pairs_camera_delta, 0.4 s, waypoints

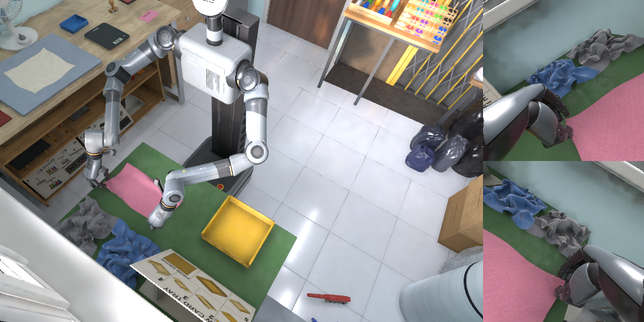R -619 90 1344, 14 49 86, -50 79 -36, 18, tips 17 31 123, 25 65 125, 6 65 125, -13 40 64. L -353 248 1266, -13 34 93, 58 -73 35, 18, tips 17 -29 123, 25 -64 125, 6 -63 124, -13 -40 64. Base. Camera 1274, 8 -53 -84

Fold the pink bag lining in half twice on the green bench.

R: position x=+18 y=-56 z=-9 rotation rx=-8.2 ry=-8.0 rz=+8.5 grip=+8 thumb thumb_x=+0 thumb_y=-5 thumb_z=+0 index index_x=+0 index_y=+3 index_z=-1 middle middle_x=+0 middle_y=+3 middle_z=-1 ring ring_x=+0 ring_y=+0 ring_z=+2 | L: position x=+32 y=-49 z=-13 rotation rx=-13.7 ry=-1.7 rz=+5.8 grip=+8 thumb thumb_x=+0 thumb_y=+3 thumb_z=+0 index index_x=+0 index_y=-4 index_z=-1 middle middle_x=+0 middle_y=-6 middle_z=+1 ring ring_x=+0 ring_y=+0 ring_z=+2 | base forward=+0 left=+0 turn_left=+0.0
